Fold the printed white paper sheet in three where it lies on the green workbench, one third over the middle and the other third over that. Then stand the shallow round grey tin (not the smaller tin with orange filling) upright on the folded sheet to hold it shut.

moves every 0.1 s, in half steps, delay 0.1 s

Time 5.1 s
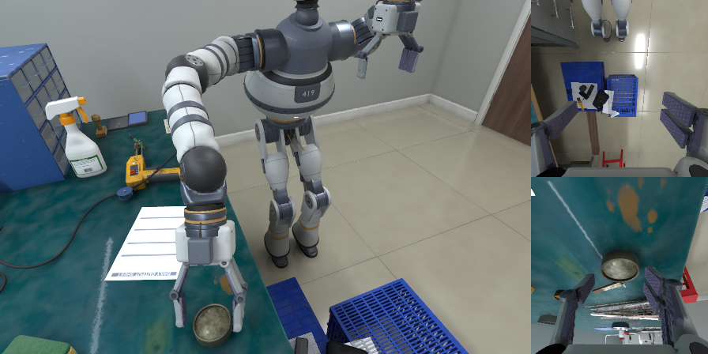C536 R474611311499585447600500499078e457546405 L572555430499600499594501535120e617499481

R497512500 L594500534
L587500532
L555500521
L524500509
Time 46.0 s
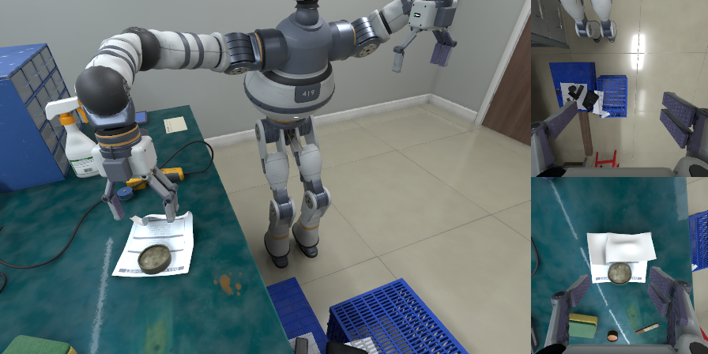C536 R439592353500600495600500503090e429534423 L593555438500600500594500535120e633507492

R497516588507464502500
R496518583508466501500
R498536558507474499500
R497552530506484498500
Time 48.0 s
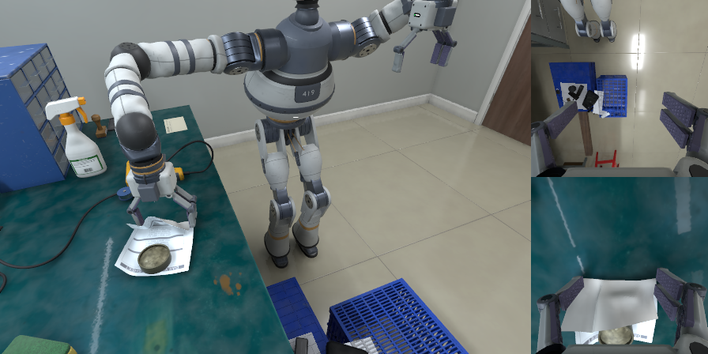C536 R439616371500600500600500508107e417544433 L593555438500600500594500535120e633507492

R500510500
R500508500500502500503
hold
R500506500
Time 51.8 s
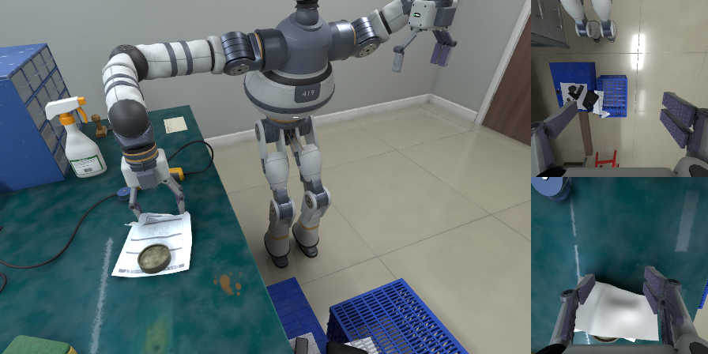C536 R435612375500600500594500534077e414546438 L593555438500600500594500535120e633507492

R504514489500518500500e508500491
R502514490499514498500e506502492
R502512493500510500500e506502495
R500510494
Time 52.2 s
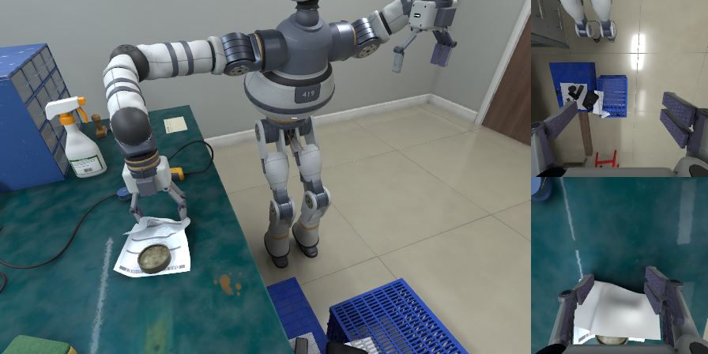C536 R436615373500600500597500523080e415546436 L593555438500600500594500535120e633508492

R500510497500502500504
R500506500
hold
R500504500
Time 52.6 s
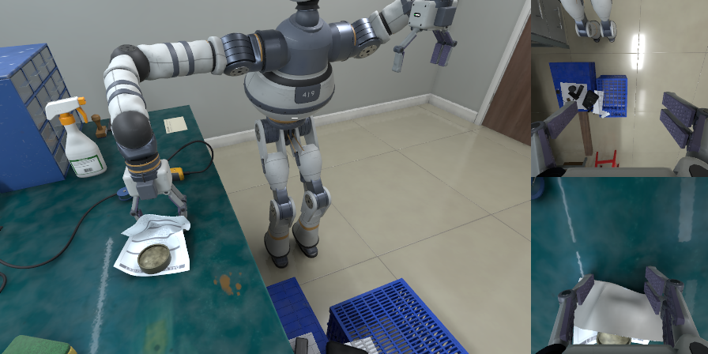C536 R436616372500600500598500520080e415545435 L593555438500600500594500535120e633508492

R500504500500500500505
hold
R500504500500502500505
R500504500
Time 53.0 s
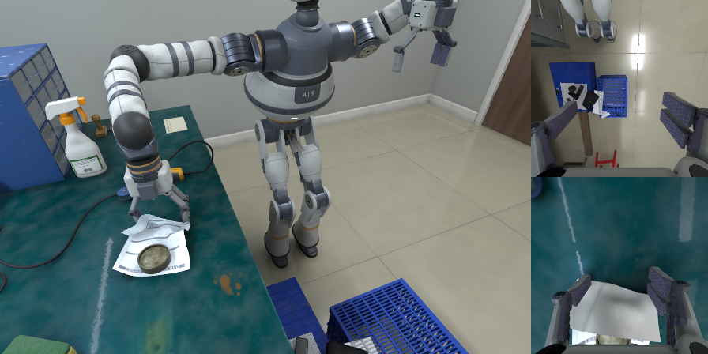C536 R436616372499600500598501520089e415546435 L593555438500600500594500535120e633508492

R500504500499502498505
R500504500
R500504500500502500505
R501504502
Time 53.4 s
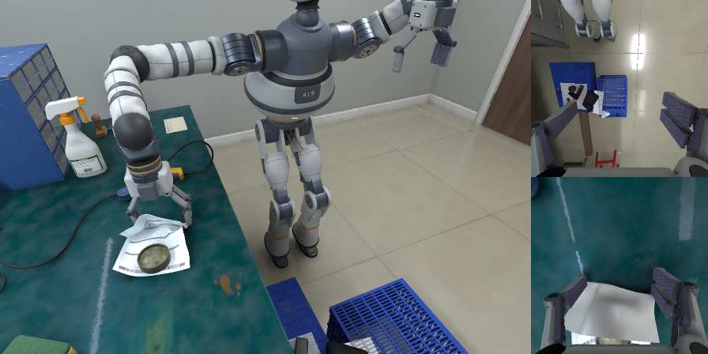C536 R436617372500600499598500519099e415546435 L593555438500600500594500535120e633508492

R503504500
R503504500502502499500
R500506500
R500508500
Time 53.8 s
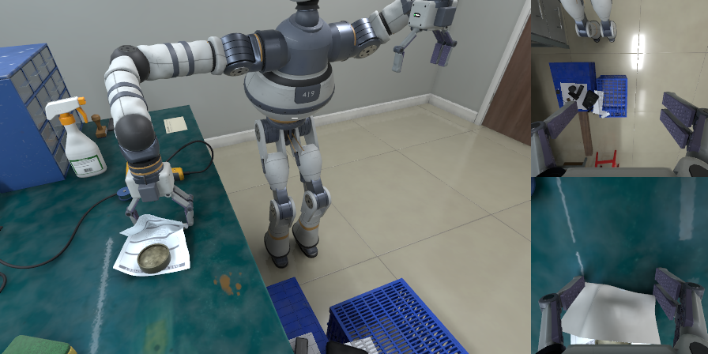C536 R437618372500600500598500518105e416546435 L593555438500600500594500535120e633508492

R500508500
R501508502
hold
hold
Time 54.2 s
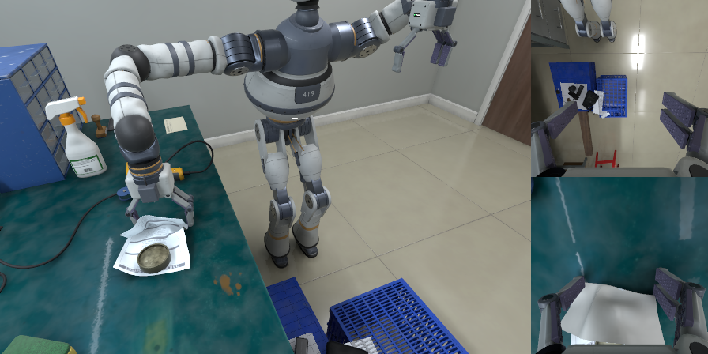C536 R437618372499600500598501518105e416545435 L593555438500600500594500535120e633508492

R500500503502500499503
R500488506502500499505
R498472515
R498454525499500498500
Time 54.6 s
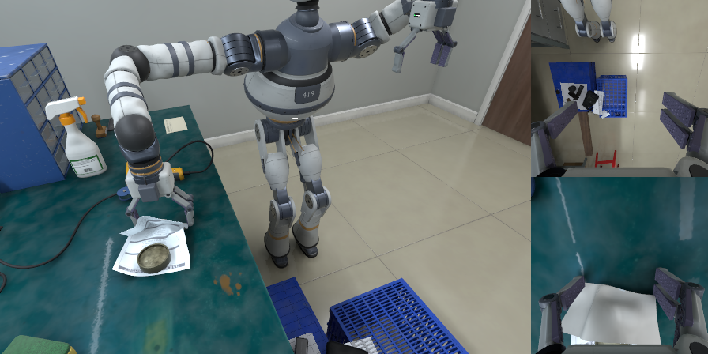C536 R437617373499600500598501518104e415546435 L593555438500600500594500535120e633508492

R498438537
R497430542
R497440542
R496458535e489512521
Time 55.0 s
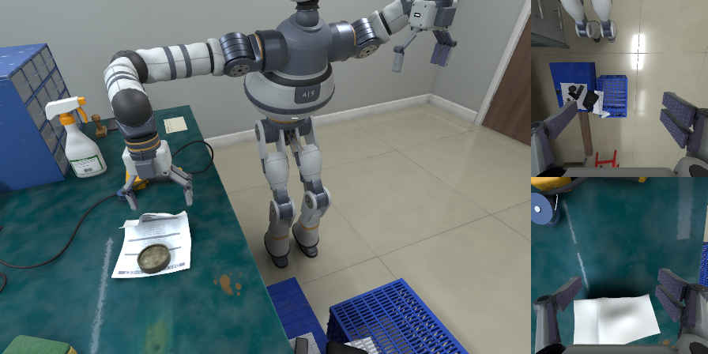C536 R436606379500600499598500518110e411550443 L593555438500600500594500535120e633508492

R497478521e494500511
R498490510e497494503
R500500506
hold
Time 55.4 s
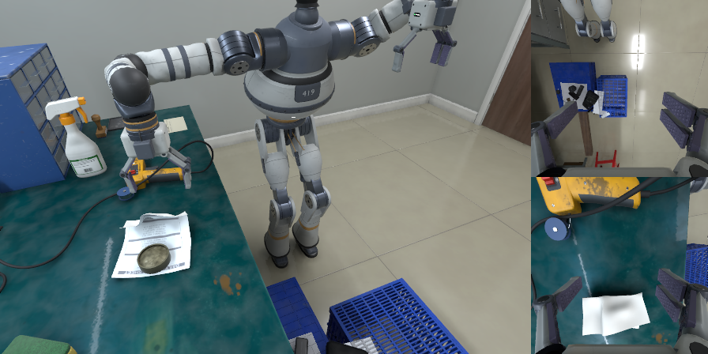C536 R436600384500600499598500518110e409552446 L593555438500600500594500535120e633507492

hold
R500498500
hold
hold
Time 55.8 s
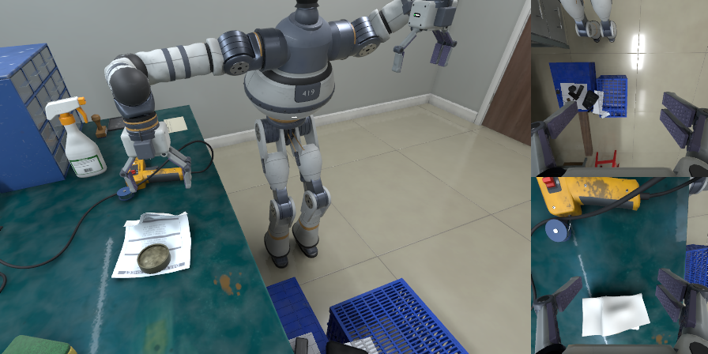C536 R436600384500600500598500518110e409552446 L593555438500600500594500535120e633507492

hold
R463480461500474500460 L460520482495498512489e506520476
R434464425500450500460 L422540462487496525479e504528462
R447472416500458500460e532450445 L397552450485494532500e499526456
R483494432498480501500 L395550451484496533468e496524459
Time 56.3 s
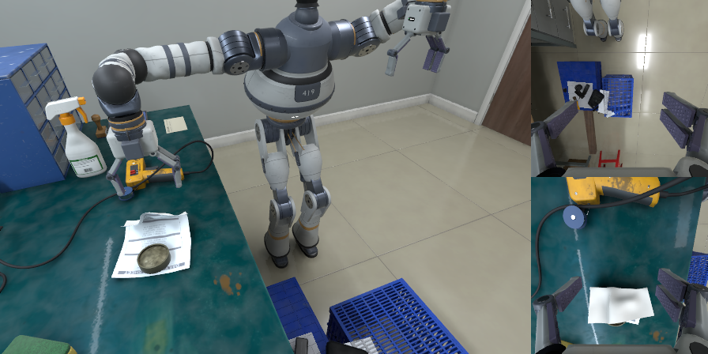C536 R429596378501600500594499533110e411547442 L586559435493600496593508536120e633510488

R503508449497496503460 L395548454482496534500e493524458
R507516459497500503463 L397550452482496534473e491524460
R504526475 L395550451484494536500e489530454
R502534487 L395550451484496536489e485534449
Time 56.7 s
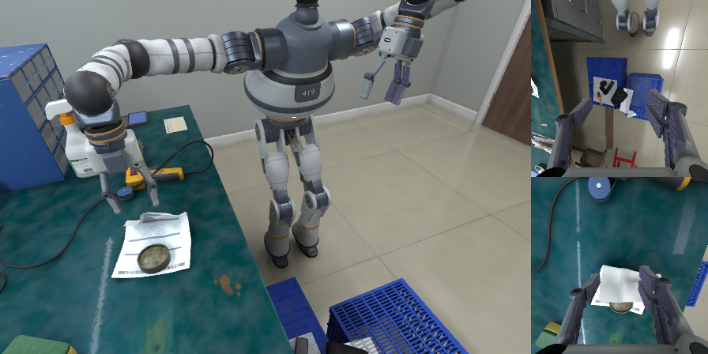C536 R428597367501600501591499541054e417542433 L566569425473595486588531537078e631514479

R500536500 L397548452482496534500e479532449
R500540506 L395548454482494534489e478532450
R498538504 L397548452482494534500
R500538500 L397548452482494534489
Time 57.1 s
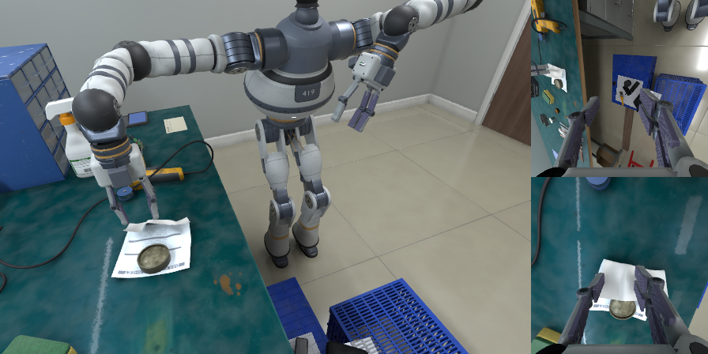C536 R428604366500600500591500541048e418543432 L545579415453585475577553535057e626520468

R500536494 L400548453482494534500
R502534490e505502496 L400546453482494534489e444532445
R501530489 L399546455482496534500e450564443
R501524489 L396548458482498534489e464618444
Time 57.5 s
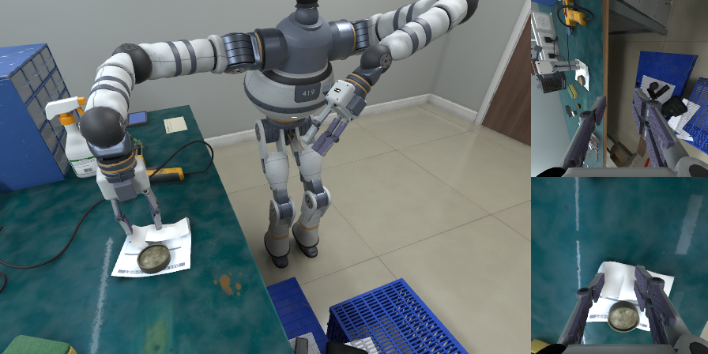C536 R428611365500600500591500541048e419544431 L525588405437569464562572531036e616525457

R502518493 L398546454482496534500e467664454
R502516499 L400548450484494533489
R500512500 L401546448482492534500
R500510500 L405546453484494533500
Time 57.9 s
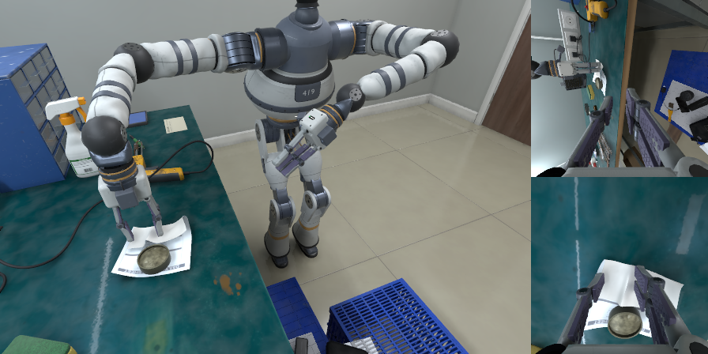C536 R428614363500600500591500541049e420543429 L504598396425550457544587524014e607551447

L441532469489494523500
R500506500 L477512489
hold
hold
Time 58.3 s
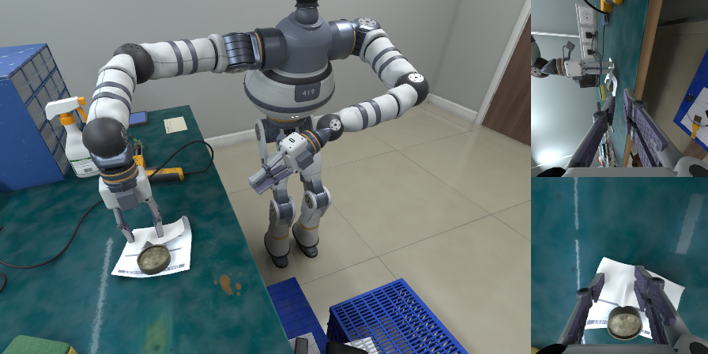C536 R428615363500600500591500541048e420544429 L491604390420534451529594518014e597573447

hold
hold
hold
L500502500
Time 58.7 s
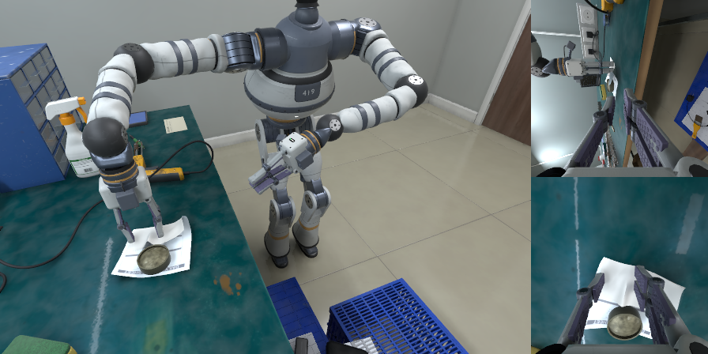C536 R428615363500600500591500541048e420544429 L491604390420534451529594518014e597574448

hold
L502502499
hold
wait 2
R507506505500498500500
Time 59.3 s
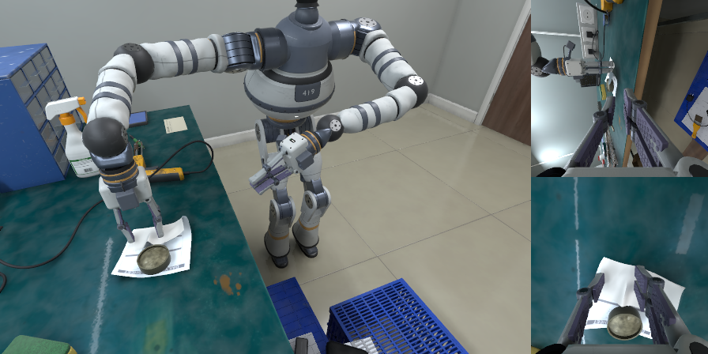C536 R428615363500600500591500541048e420544429 L492604390420534451529594518014e598575448

R516506510500494500500
R527506516500490500500e491510511
R537506521501488502500
R548506527503486500500
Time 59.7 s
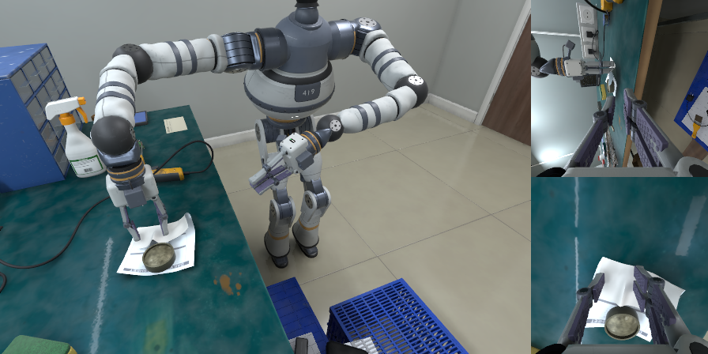C536 R432615365500600499589500545048e419544430 L492604390420534451529594518014e598575448

R556504533502482499500
R561504536502480499500
R559504536502480499500
R549504529502484499500
